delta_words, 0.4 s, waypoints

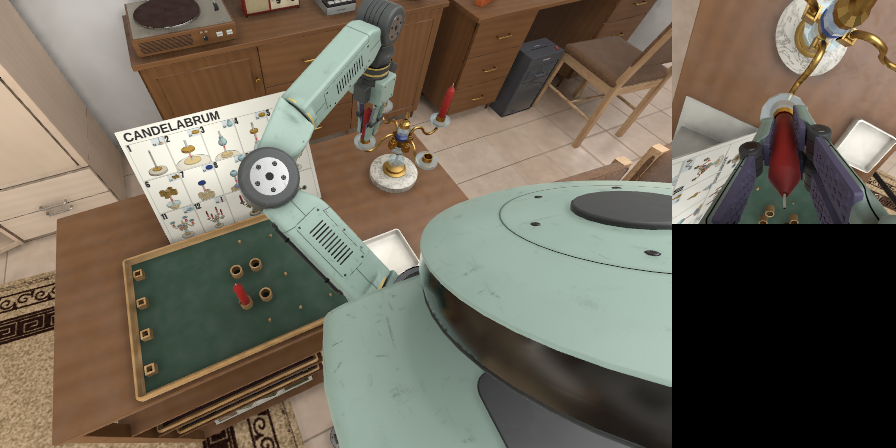R 84 543 641, -1 100 0, 78 0 -62, 17. Base. Camera 763, 1 83 55, 100 -2 0

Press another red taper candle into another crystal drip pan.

R left 1 down 5 near 1 tipright 1 close 5 B500500500
